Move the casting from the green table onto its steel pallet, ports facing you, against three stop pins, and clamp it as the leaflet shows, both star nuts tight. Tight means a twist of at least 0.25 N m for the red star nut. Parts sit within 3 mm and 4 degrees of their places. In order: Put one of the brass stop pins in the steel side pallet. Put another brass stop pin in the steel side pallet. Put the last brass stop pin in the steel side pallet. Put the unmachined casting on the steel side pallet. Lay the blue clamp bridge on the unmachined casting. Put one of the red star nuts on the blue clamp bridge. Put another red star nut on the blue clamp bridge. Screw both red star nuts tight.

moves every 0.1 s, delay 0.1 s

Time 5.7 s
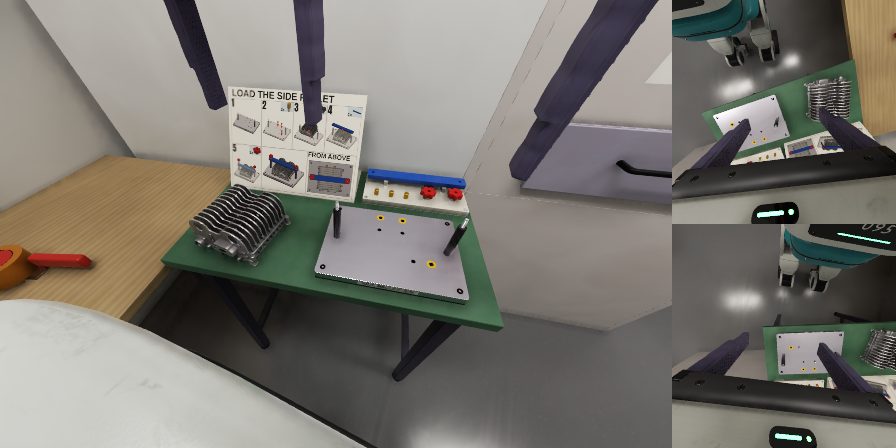C546 R555527284500600500407500538128e607494241 L478527322500600500407500537128e414494305 E522546

hold
B499500502
B498500508
B496500517
B493500526
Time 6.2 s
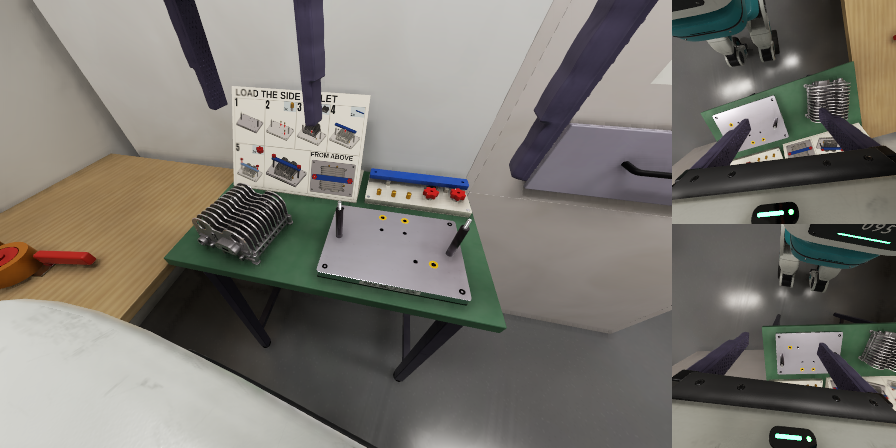C546 R555527284500600500407500538128e607494241 L478527322500600500407500537128e414494305 E522546

R499500500 L499500500 B490500534
B488499541
B487499548
B485499555
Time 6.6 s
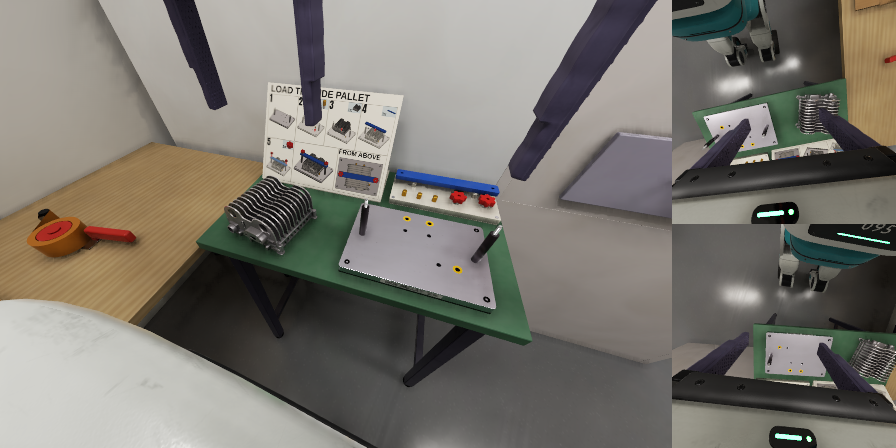C546 R555527284500600500407500538128e607494241 L478527322500600500407500537128e414494305 E522546

L499500500 B483499561
R499499500 B482499566
B481499570
B480499574
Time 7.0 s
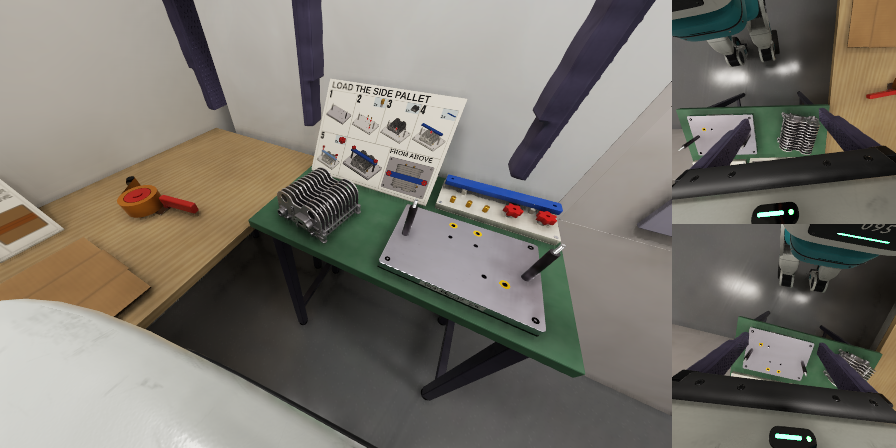C546 R555527284500600500407500538128e607494241 L478527322500600500407500537128e414494304 E522546

B479499576
R499500500 L499500499 B478498578
B478498580
B478498580
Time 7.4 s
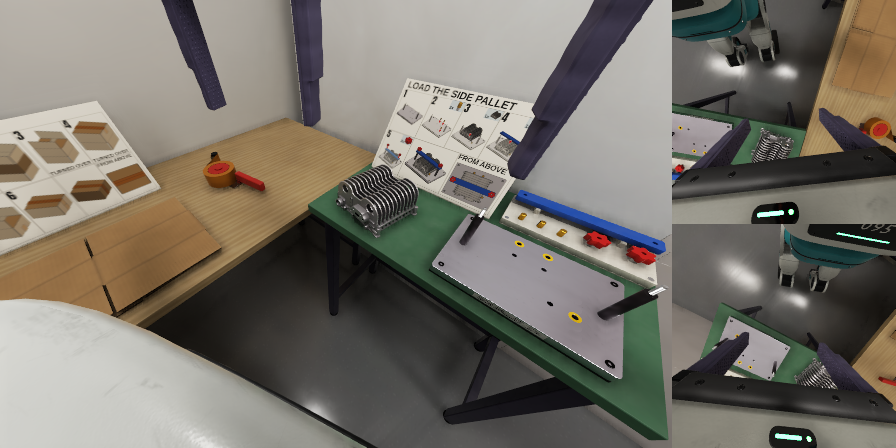C546 R555527284500600500407501538128e606494241 L478527322500600500407500537128e414494304 E522546

B478499579
B479499577
B480499574
B480498571
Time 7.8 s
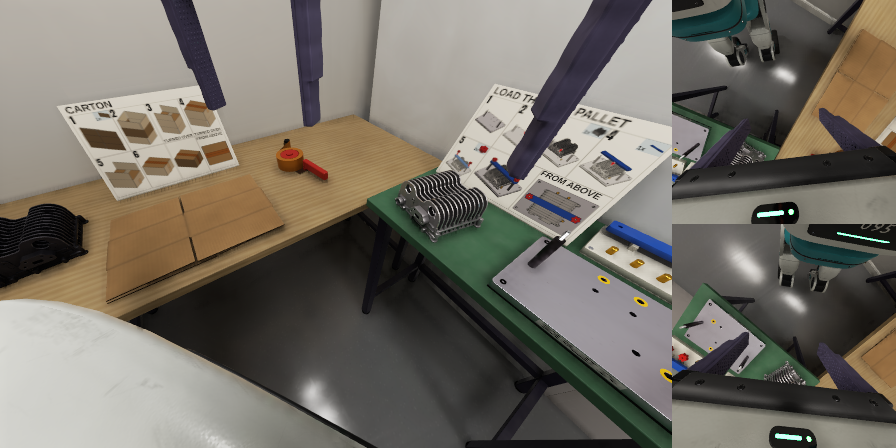C546 R555527284501600500407501538128e607494241 L478527322500600500407500537128e414494304 E522546

B481498567
R501500499 B483499562
B485500556
L501500501 B487500550
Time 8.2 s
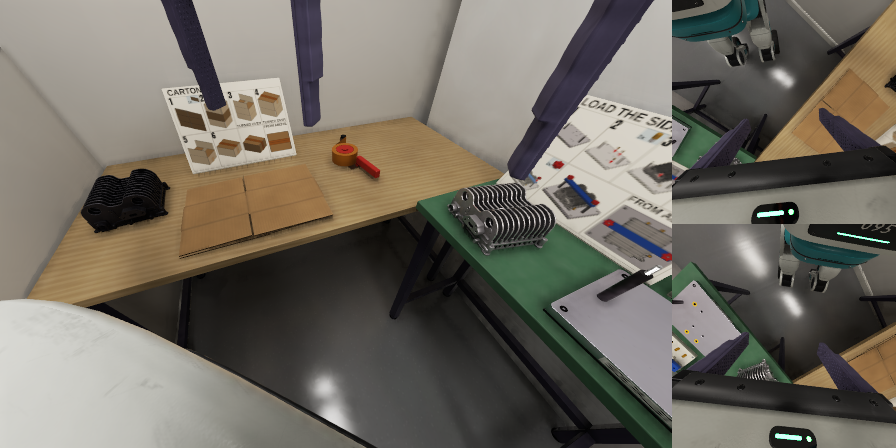C546 R555527284501600500407501538128e607494241 L478527322500600500407500537128e414494304 E522546

B488499543
B490499535
B492500527
B495500519
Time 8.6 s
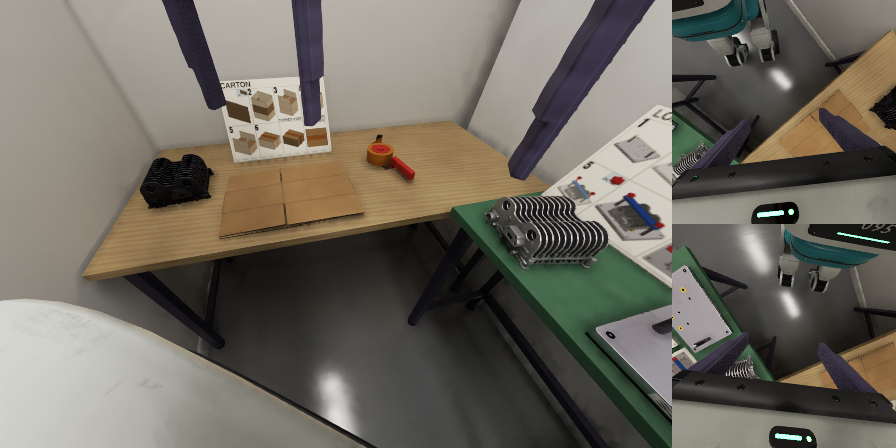C546 R555527284501600500407501538128e607494241 L478527322500600500407500537128e414494305 E522546

L501500501 B497500511
R501500499 B500500502
B506500492
R501500500 B513500482
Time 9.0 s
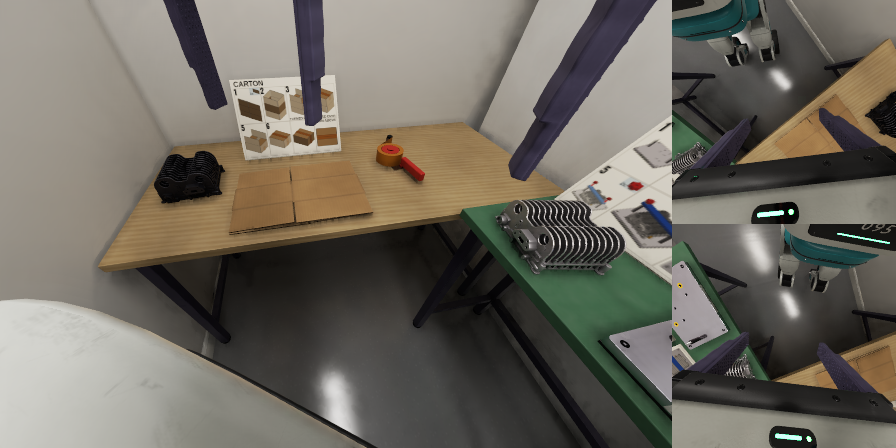C546 R555527284501600500407501538128e607494241 L478526322500600500407500537128e414494305 E522546

B521500472
L502501501 B528499462
B534498453
R502501500 B540498445
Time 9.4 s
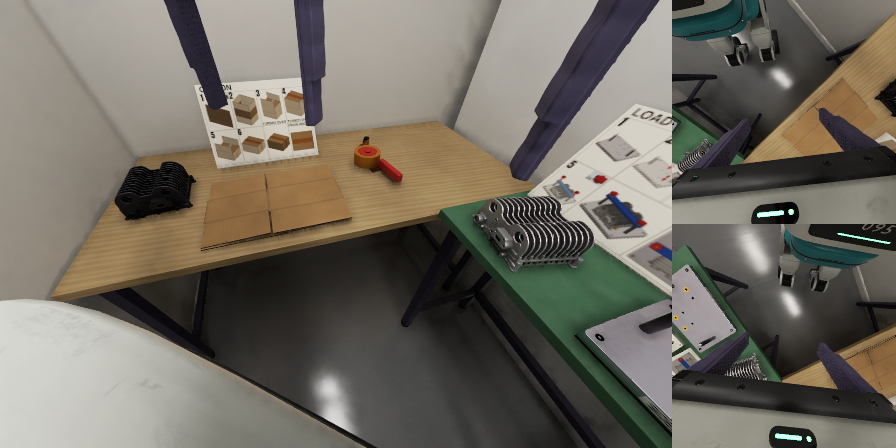C546 R555527284501600500407501538128e607494241 L479527322500600500407500537128e415494305 E522546

B545498438
L501500501 B548497432
B551496427
B554496424
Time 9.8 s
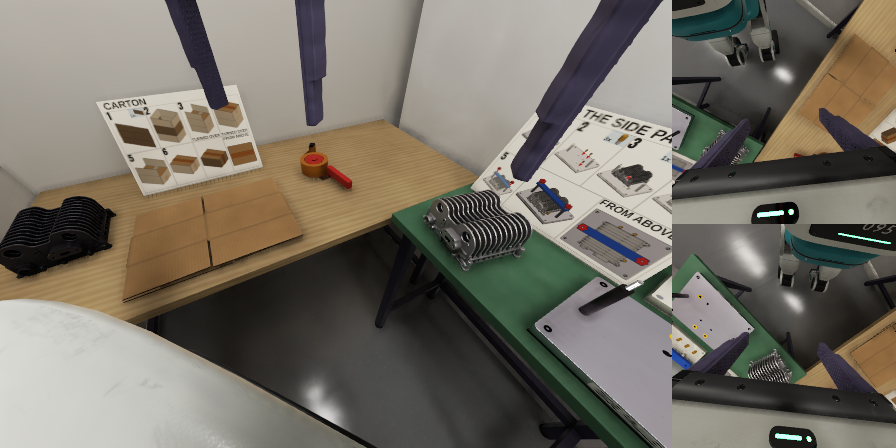C546 R556527283501600500407500538128e607494241 L479527322500600500407500537128e415494305 E522546

B555496423
B555496423
B554496425
B552497427
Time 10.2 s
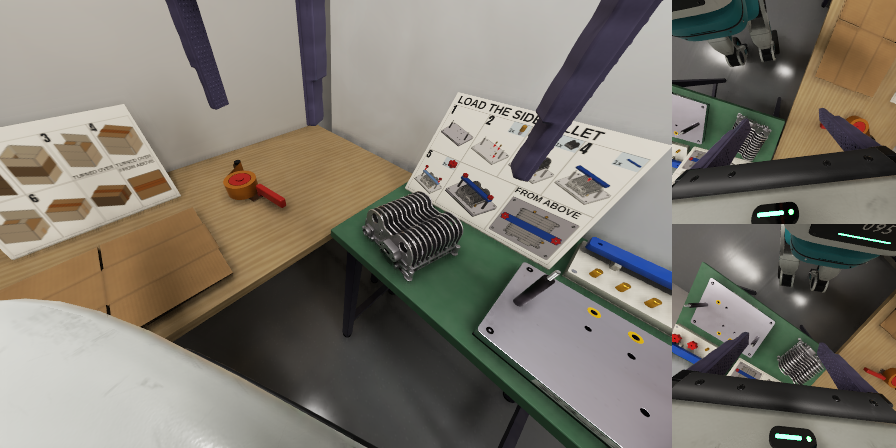C546 R556527283500600500407500538128e607494241 L479527322500600500407500537128e415494305 E522546

B549497431
B546497437
B541498443
B535498451
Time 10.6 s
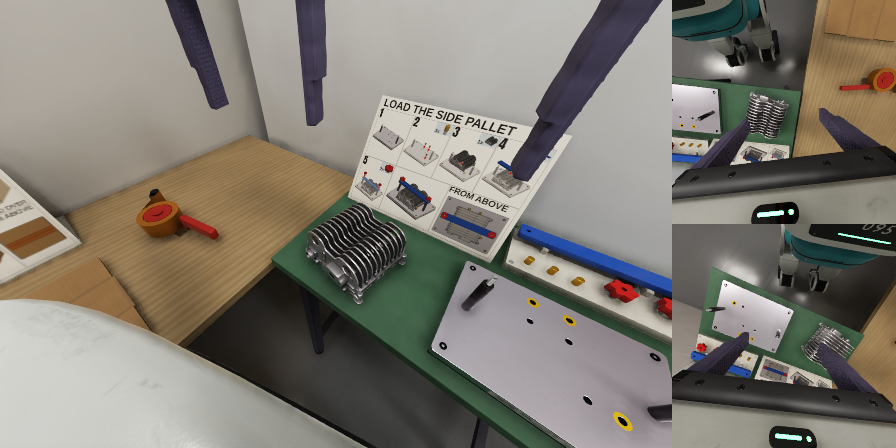C546 R556527283500600500407500538128e607494241 L479527322500600500407500537128e414494304 E522546

L499500499 B528499460
R499499499 B522499469
B515500479
B507500490
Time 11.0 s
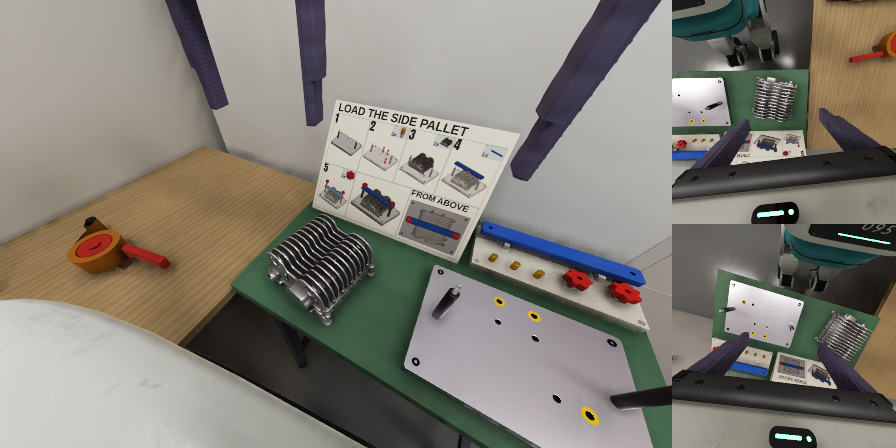C546 R555527284500600500407500538128e606494241 L479527322500600500407500537128e413494303 E522546

L498499499
hold
R499500500
hold
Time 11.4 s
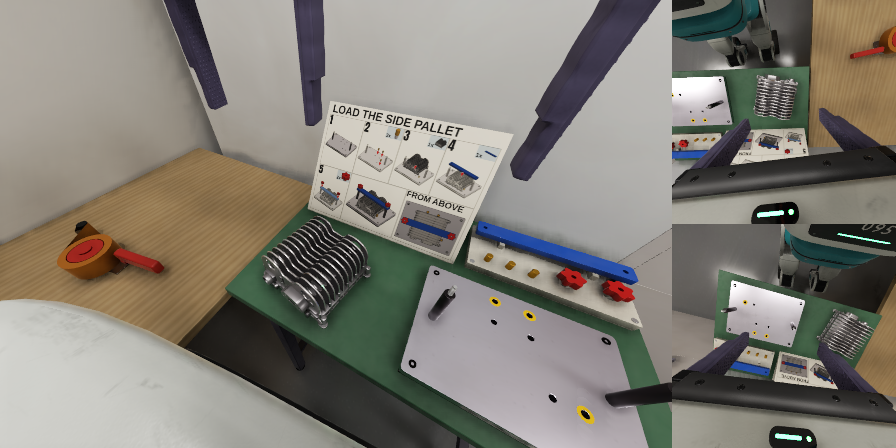C546 R555527284500600500407500538128e607494241 L479527322500600500407500537128e414494305 E522546

hold
hold
hold
E490500
E465500
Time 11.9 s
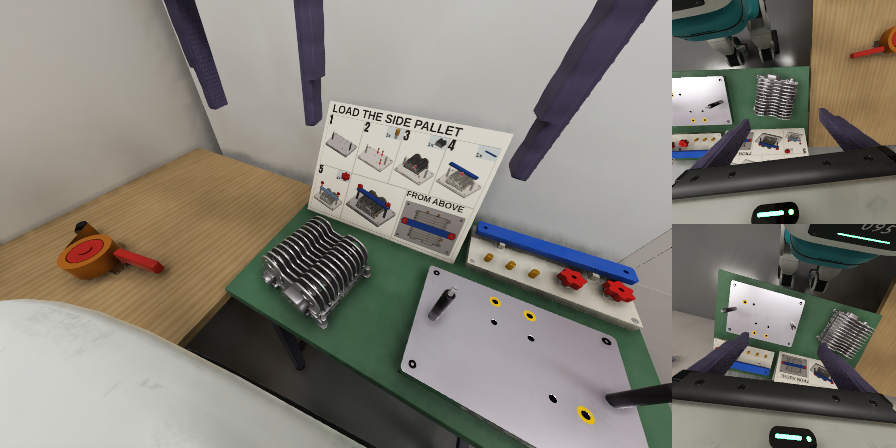C546 R555527284500600500407500537128e607494242 L478527322500600500407500537128e414494304 E522546

E435500
E414500
E413500
E433500
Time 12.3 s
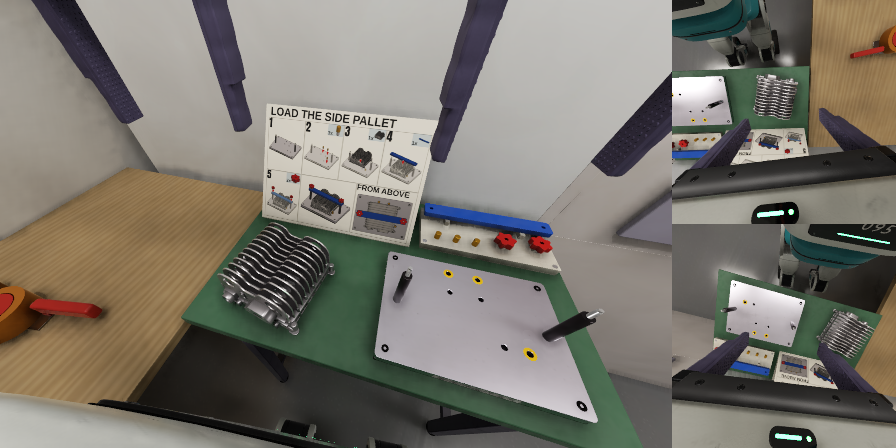C546 R535527298500600500400500506128e597494274 L450527310500600500400500506128e395494273 E504546

hold
hold
hold
hold
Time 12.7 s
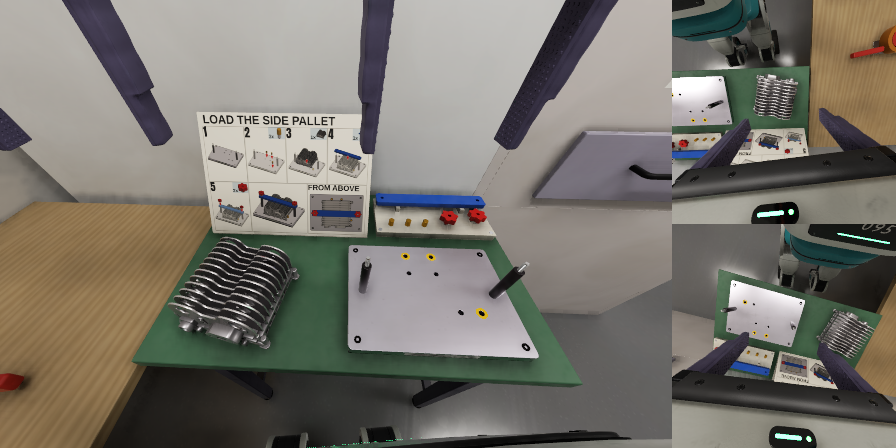C546 R526527302500600500400500493128e591494287 L440527302500600500400500492128e390494258 E496546

hold
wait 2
R503517513500512500489e507498495
R505534527500523500477e512496491
R508538531500527500500e510502496
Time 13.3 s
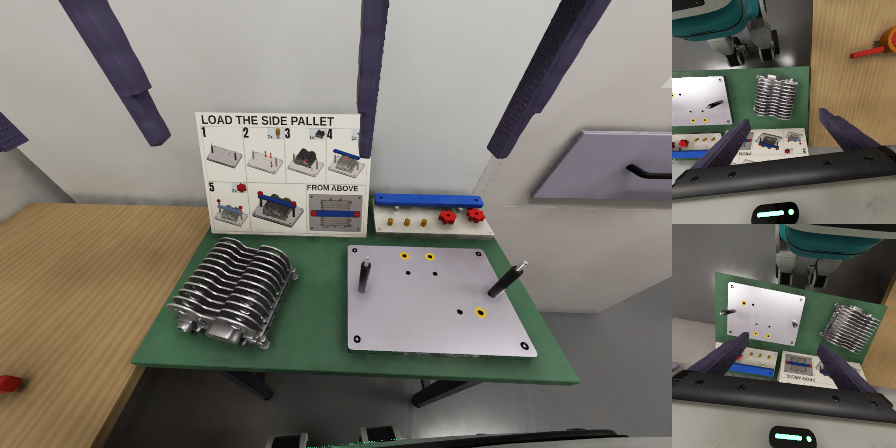C546 R527535308501600500401501510128e593494285 L440527302500600500400500492128e390494258 E496546

R509537531500527500466e508510503
R508539531501527500500e506514506
R507540530501527500476e504514507
R507539529500527500500e503514508
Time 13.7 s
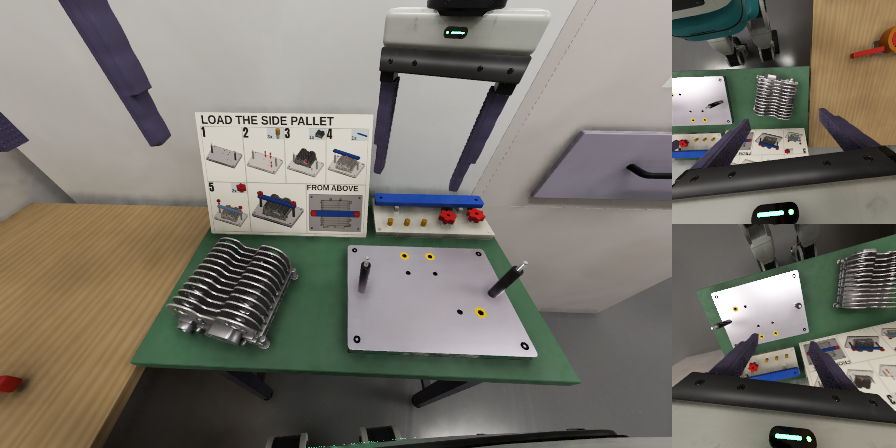C546 R530552321501600500414501550083e595499287 L440526302500600500400500492128e390494258 E496546

R507539529501527501489e501514508
R507539530501526500500e499514508
R508538531501526500489
R507537531501527500500
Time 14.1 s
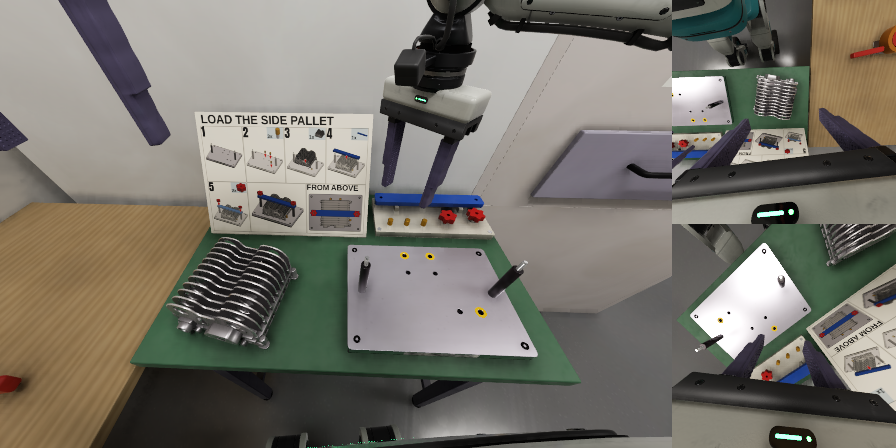C546 R534569335501600499441501581061e595505291 L440526302500600500400500492128e390494258 E496546

R506537530501527500488
R506538530501526500500
R506539530501526500489
R506538531501527500500
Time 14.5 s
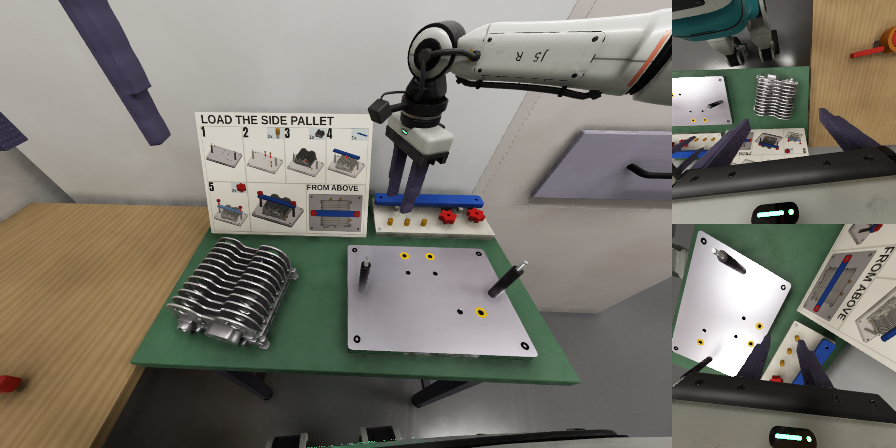C546 R536587348501600499479501598038e590513297 L440526302500600500400500492128e390494258 E496546

R506535530501525500500
R504522518501515501500
hold
R499499500501500500500
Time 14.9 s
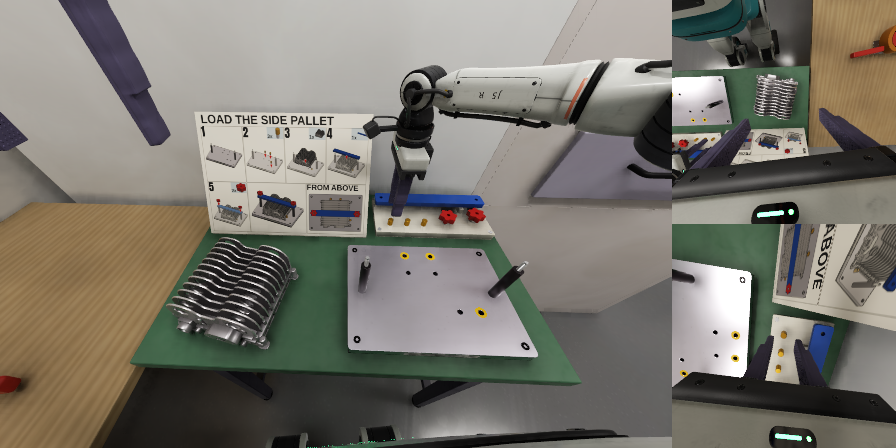C546 R538597357500600499503501600038e587519300 L440526302500600500400500492128e390494258 E496546

R499499500
hold
R500503500e499497500
R499519501
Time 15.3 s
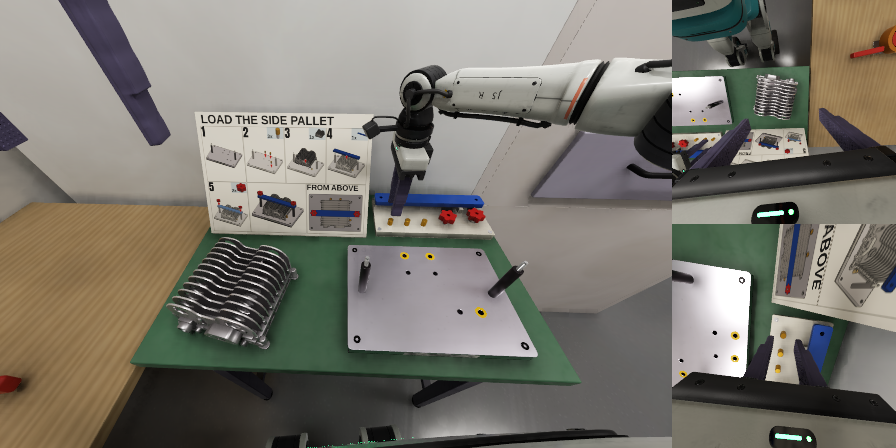C546 R538597357500600500503500600038e586518300 L440527302500600500400500492128e390494258 E496546

R498534502
R498530501
R499515500500500500462
R500506499
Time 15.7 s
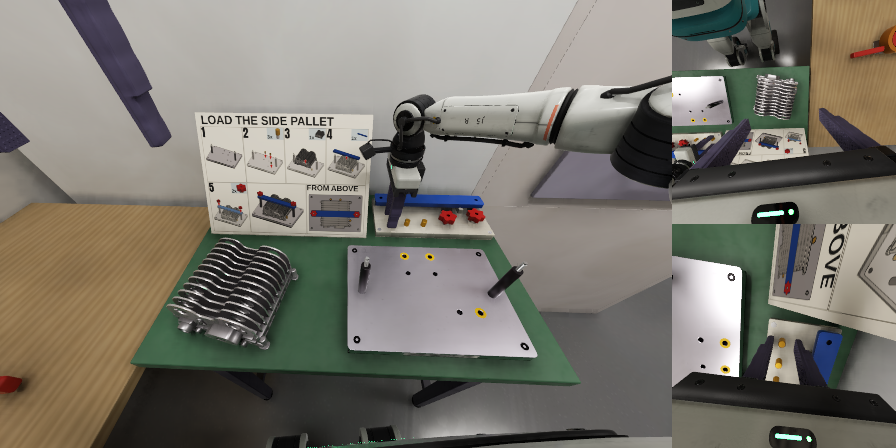C546 R537609357501600499503501600038e585524302 L440527302500600500400500492128e390494258 E496546

R500503500
R501502500
hold
hold
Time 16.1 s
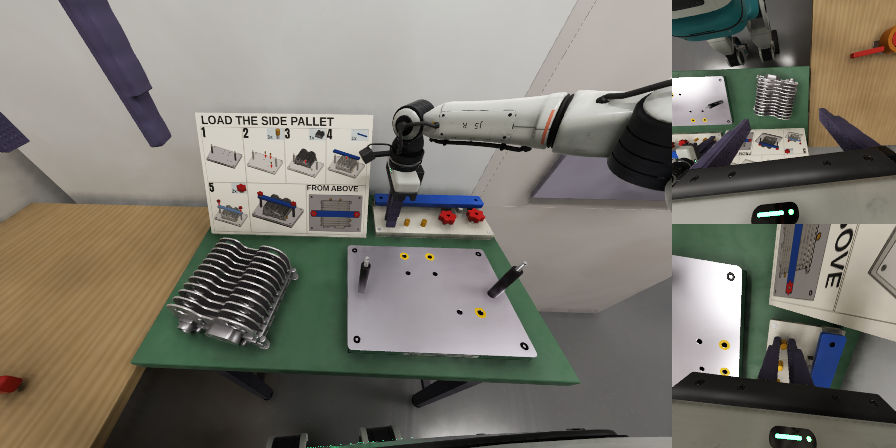C546 R538610357500600499503501600013e585524302 L440527302500600500400500492128e390494258 E496546

hold
hold
hold
R501481501
R502464498
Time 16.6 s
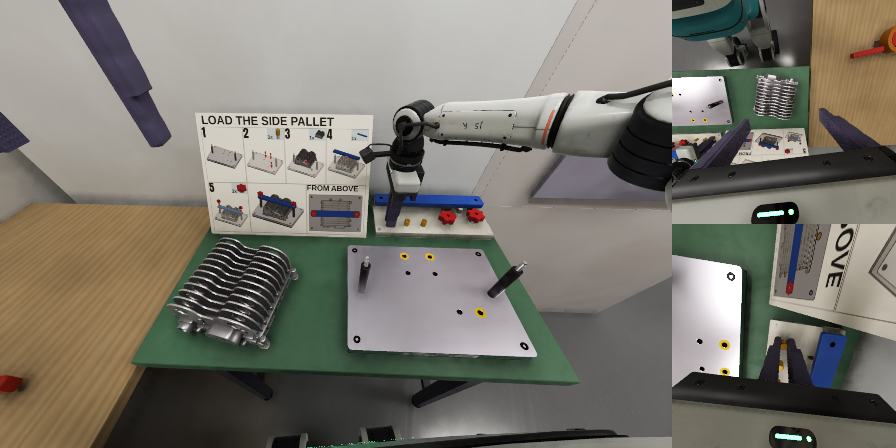C546 R538607356500600499503501600013e586523301 L440527302500600500400500492128e390494258 E496546

R504469483
R504483466
R506495460
R507502459e525491484
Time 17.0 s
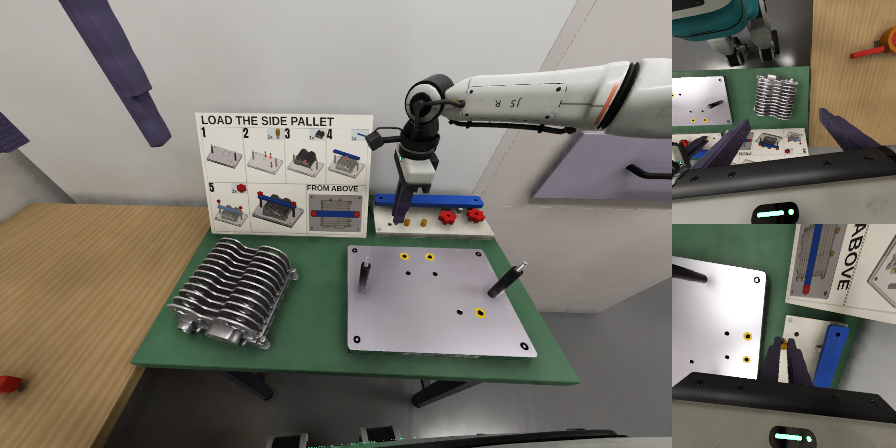C546 R540598345501600500503500600013e595516296 L440527302500600500400500492128e390494258 E496546

R506505459e523493484
R505506461e520496486
R502510476
R500513492
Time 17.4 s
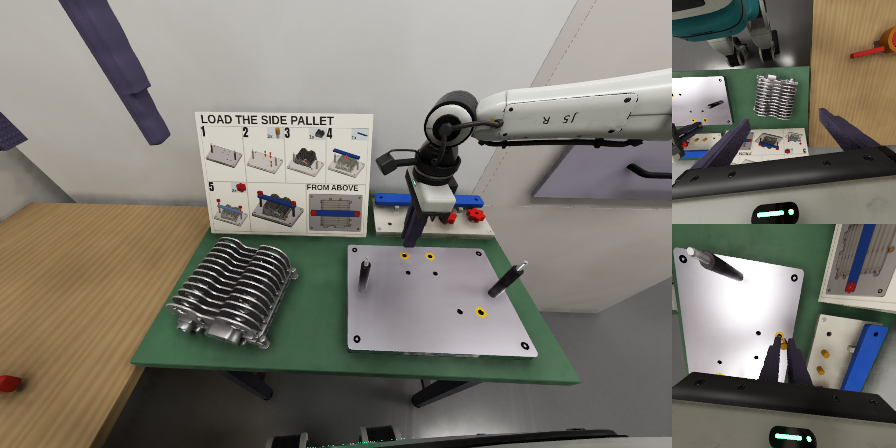C546 R542600330500600500503500600013e602514291 L440526302500600500400500492128e390494258 E496546

R499509499
hold
R500500500
hold
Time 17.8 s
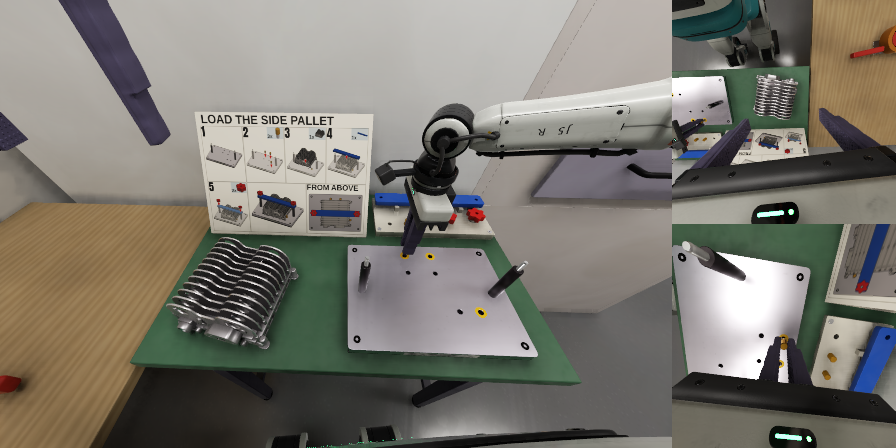C546 R542603329500600499503501600013e603515291 L440526302500600500400500492128e390494258 E496546

R500501500
R500504500
R500507500
R500505500
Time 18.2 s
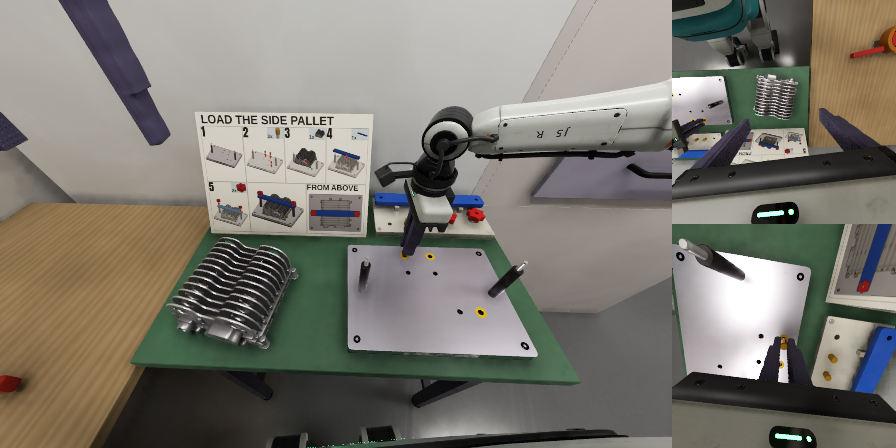C546 R542605329500600499503501600013e603516291 L440526302500600500400500492128e390494258 E496546

R500502500
hold
hold
R500506500
R500510500501500500514
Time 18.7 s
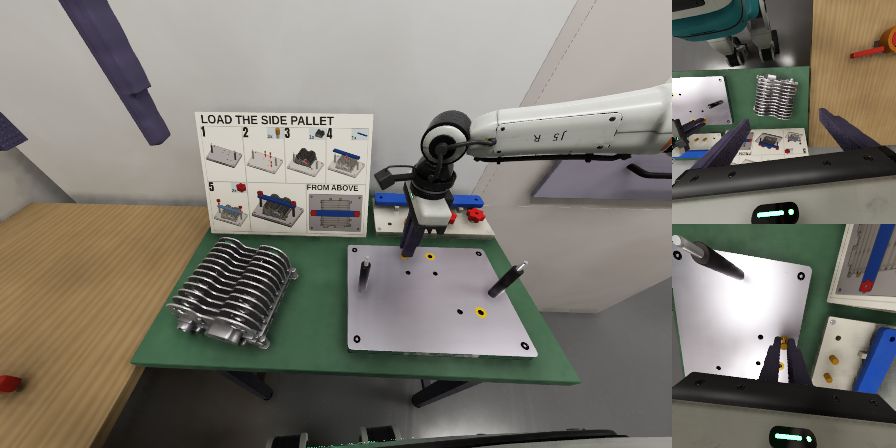C546 R542605329500600499503501600013e603517292 L440526302500600500400500492128e390494258 E496546

R500507500500500500512
R500502500
hold
hold
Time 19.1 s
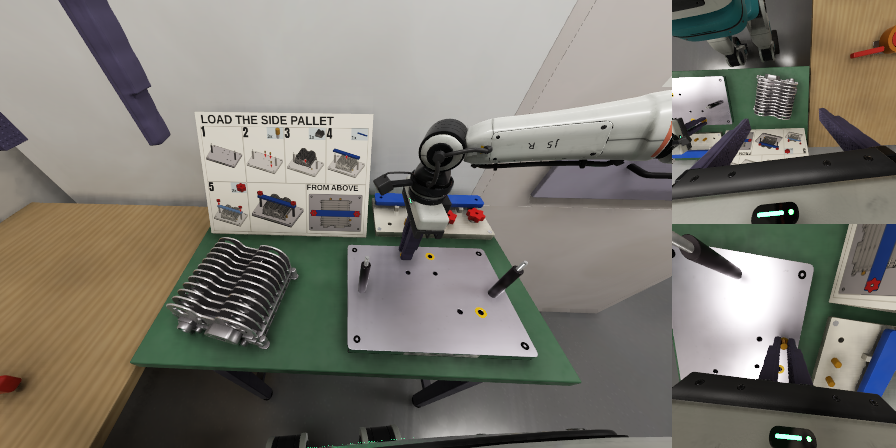C546 R541608329500600499503501600027e603517292 L440526302500600500400500492128e390494258 E496546

hold
hold
hold
R502480508500500500510
R504464518500500500512
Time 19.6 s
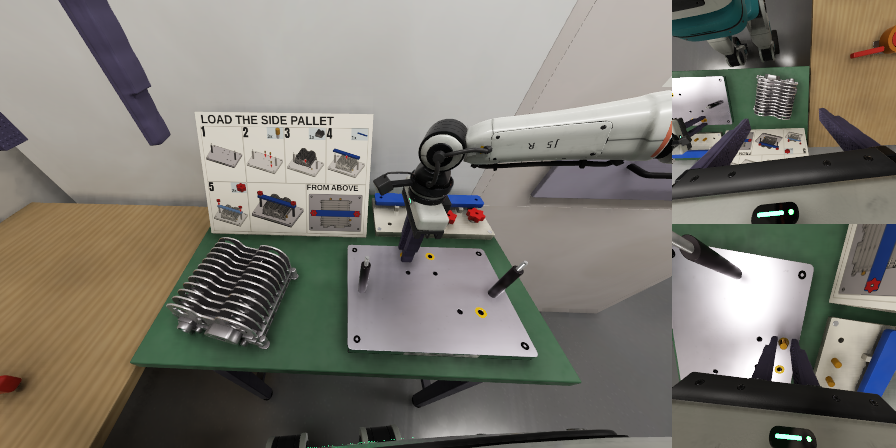C546 R542605330501600499503501600025e603516291 L440526302500600500400500492128e390494258 E496546

R509472532
R514489545500500500514
R516497552e482504512
R515499549e479507514
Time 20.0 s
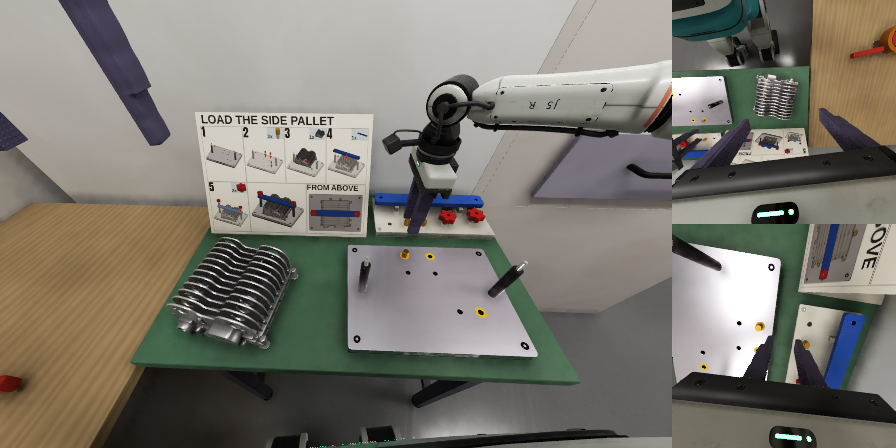C546 R547597349500600499503501600039e597516294 L440526302500600500400500492128e390494258 E496546

R509499530e486506509
hold
R500500501
hold
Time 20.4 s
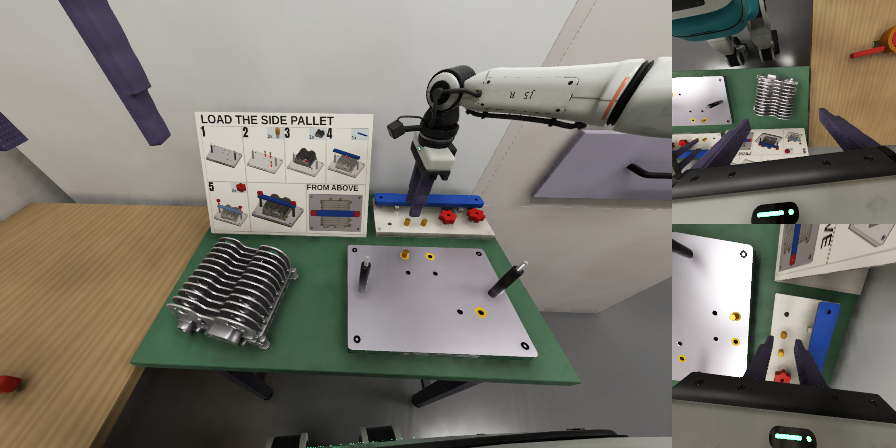C546 R549597356500600499503501600039e594518297 L440526302500600500400500492128e390494258 E496546

R500504501
R500520500
R499535499
R499530499
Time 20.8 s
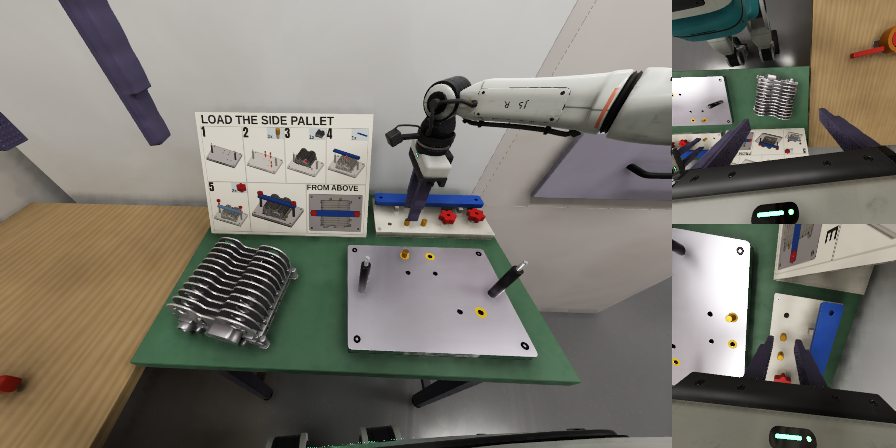C546 R549605356500600499503501600039e594522298 L440526302500600500400500492128e390494258 E496546

R499515500500500500461
R499506500
hold
R500501500
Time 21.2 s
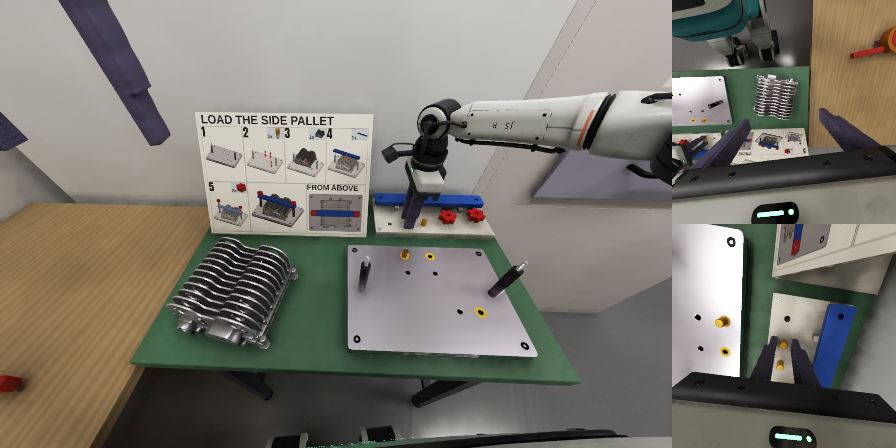C546 R549609356500600499503501600013e593524298 L440526302500600500400500492128e390494258 E496546

hold
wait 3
R501482500
R502466497
R505469483
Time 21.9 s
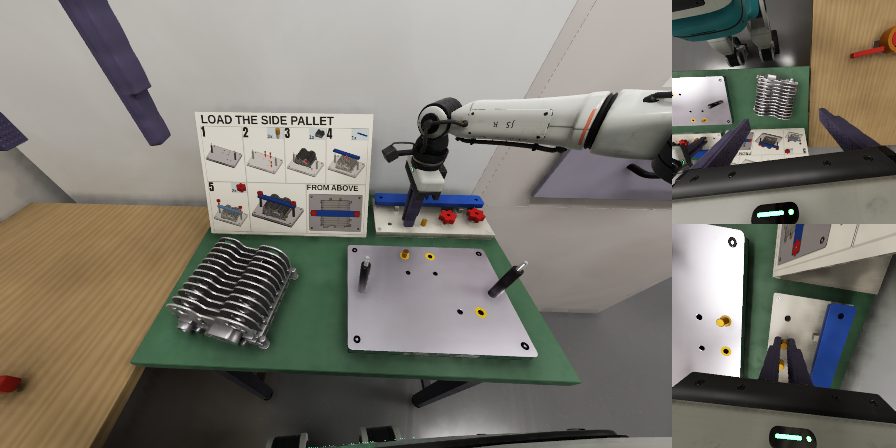C546 R549604356500600500503500600013e595520297 L440526302500600500400500492128e390494258 E496546

R509483467500500500500
R512494460e530489478
R512501458e528492478
R511505458
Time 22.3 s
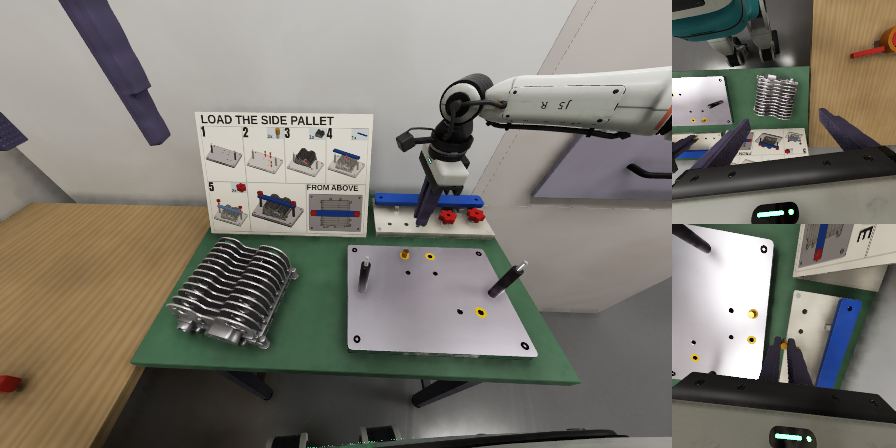C546 R553597342500600501503499600013e607515288 L440526302500600500400500492128e390494258 E496546

R510507461
R505511476
R501515492
R499511500
